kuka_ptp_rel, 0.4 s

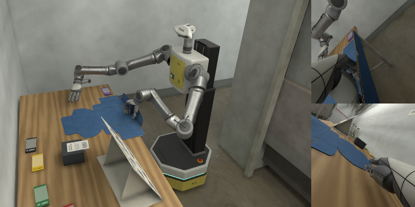R joints 64 24 9 27 70 -81 -80, 828 -245 -3, 15 36 -92, 35 85 39, 38, tips 30 105 101, 28 152 109, 4 165 110, -19 156 105. L joints 34 44 -39 133 57 -76 -9, 517 95 22, 20 4 -98, -18 98 0, 59, tips 12 -13 134, 25 -89 135, 7 -88 135, -11 -90 132. Torso joints 605. Base. Camera 1030 1543 1009, -38 -78 -50, -91 41 5

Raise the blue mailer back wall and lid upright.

R: PTP_REL {A1 0.92, A2 3.33, A3 -15.85, A4 -3.89, A5 16.63, A6 4.59, A7 -1.87}
R: SET_index({index_x 0.7, index_y -0.1, index_z 0.1})
L: PTP_REL {A1 -0.48, A2 -0.10, A3 -0.26, A4 -0.11, A5 -0.49, A6 0.29, A7 -0.25}
L: GRIP(59.4)
SET_torso({t1 1.3})
